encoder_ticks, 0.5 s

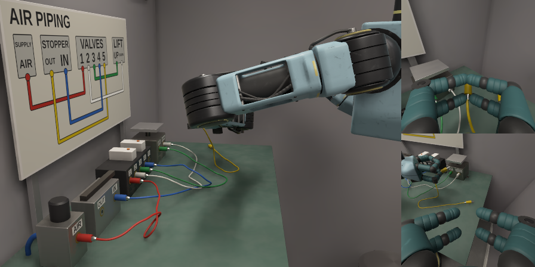R joints 26 33 -5 103 71 -78 57, 570 -191 173, 49 66 -57, 80 -59 0, 22, tips 19 -19 109, 19 19 109, -19 19 109, -19 -19 109. L joints 73 34 -100 104 164 60 11, 620 46 141, 96 -21 -18, -22 -98 0, 0, tips 19 4 109, 19 -6 110, -19 -10 110, -19 10 110. Torso joints 706. Base. Camera -128 888 380, 63 -73 -25, -76 -65 0
2346,2419,1989,3222,2860,1161,2696,22,19,-19,109,19,19,109,-19,19,109,-19,-19,109,2877,2435,912,3236,3919,2734,2176,0,19,4,109,19,-6,110,-19,-10,110,-19,10,110,706,0,0,2048

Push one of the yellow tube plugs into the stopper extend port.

2346,2419,1988,3221,2859,1161,2696,22,19,-19,109,19,19,109,-19,20,109,-19,-19,109,2823,2642,943,3504,3898,2984,2156,0,19,-5,102,19,8,98,-19,4,99,-19,-4,99,706,0,0,2048
